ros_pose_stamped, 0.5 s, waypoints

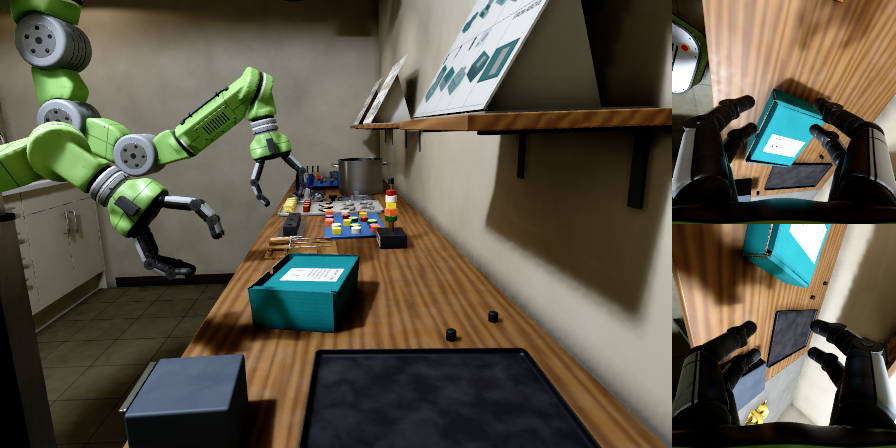R 587 -1 177, 70 31 -64, 51 42 76, 59, tips 18 -38 147, 18 37 146, -18 37 146, -18 -37 146. L 538 369 207, 20 4 -98, 81 55 19, 65, tips 18 40 147, 18 -41 147, -18 -41 147, -18 40 147. Base. Camera 1040 -555 361, -36 91 -21, 93 36 -3
right_pose: {position: {x: 0.5872, y: -0.0012, z: 0.1775}, orientation: {x: 0.426, y: 0.800, z: 0.334, w: 0.260}}
right_gripper: {position: 0.0590}
right_thumb: {thumb_x: 0.0185, thumb_y: -0.0375, thumb_z: 0.1465}
right_index: {index_x: 0.0184, index_y: 0.0374, index_z: 0.1461}
right_middle: {middle_x: -0.0184, middle_y: 0.0374, middle_z: 0.1462}
right_ring: {ring_x: -0.0184, ring_y: -0.0374, ring_z: 0.1459}
left_pose: {position: {x: 0.5382, y: 0.3689, z: 0.2070}, orientation: {x: 0.471, y: 0.876, z: 0.064, w: 0.081}}
left_gripper: {position: 0.0651}
left_thumb: {thumb_x: 0.0180, thumb_y: 0.0405, thumb_z: 0.1469}
left_index: {index_x: 0.0184, index_y: -0.0406, index_z: 0.1466}
left_middle: {middle_x: -0.0184, middle_y: -0.0409, middle_z: 0.1469}
left_ring: {ring_x: -0.0184, ring_y: 0.0405, ring_z: 0.1467}
base: {forward: 0.0000, left: 0.0000, turn_left: 0.000}

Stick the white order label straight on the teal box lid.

finished: true
